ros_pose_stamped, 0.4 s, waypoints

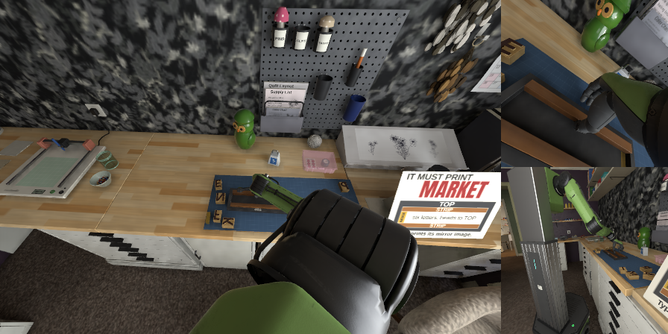R 407 -440 772, 0 0 -100, 64 -77 0, 42, tips 15 18 125, 24 75 126, 7 76 125, -10 40 66. Base. Head -48 50. Camera 102 -57 1530, 43 -48 -77, -74 -67 0
pose: {position: {x: 0.4066, y: -0.4396, z: 0.7722}, orientation: {x: 0.941, y: 0.339, z: -0.003, w: 0.001}}
gripper: {position: 0.0423}
thumb: {thumb_x: 0.0153, thumb_y: 0.0179, thumb_z: 0.1247}
index: {index_x: 0.0240, index_y: 0.0749, index_z: 0.1256}
middle: {middle_x: 0.0066, middle_y: 0.0756, middle_z: 0.1254}
ring: {ring_x: -0.0099, ring_y: 0.0401, ring_z: 0.0657}
base: {forward: 0.0000, left: 0.0000, turn_left: 0.000}
head: {pan: -0.837, tilt: 0.871}

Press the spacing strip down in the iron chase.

pose: {position: {x: 0.4073, y: -0.4412, z: 0.7729}, orientation: {x: 0.941, y: 0.339, z: -0.003, w: 0.003}}
gripper: {position: 0.0417}
thumb: {thumb_x: 0.0153, thumb_y: 0.0177, thumb_z: 0.1247}
index: {index_x: 0.0240, index_y: 0.0750, index_z: 0.1256}
ring: {ring_x: -0.0099, ring_y: 0.0401, ring_z: 0.0658}
